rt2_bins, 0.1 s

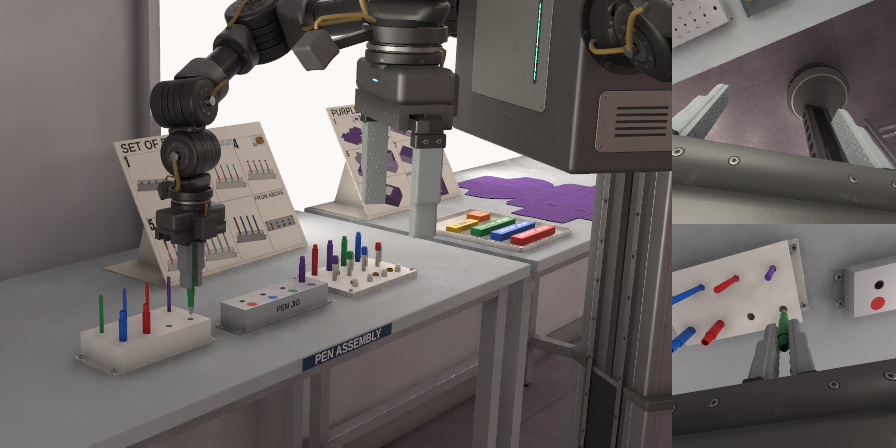R 492 -358 969, 0 0 -100, -83 -55 0, 11. L 435 414 1271, 0 0 -100, 0 -100 0, 110. Base. Camera 730 1197 1465, -29 -93 -25, -96 29 3

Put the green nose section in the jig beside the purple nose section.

0 115 119 130 128 128 128 255 128 128 128 128 128 128 0 128 128 128
